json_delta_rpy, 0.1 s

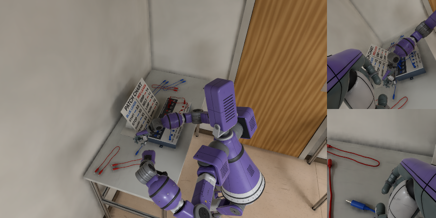R 616 136 47, -11 45 -88, 97 22 0, 10, tips 17 29 106, 18 65 108, 6 43 74, -10 40 66. L 288 380 418, 16 -21 -96, -58 77 -27, 11, tips 18 -29 107, 17 -65 108, 6 -43 74, -10 -40 66. Base. Camera -165 882 1466, 43 -57 -70, -80 -59 -1

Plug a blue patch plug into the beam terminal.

{"right": {"position": {"x": -2.6, "y": 9.5, "z": -3.5}, "rotation": {"roll": -0.1, "pitch": -0.2, "yaw": -0.5}}}
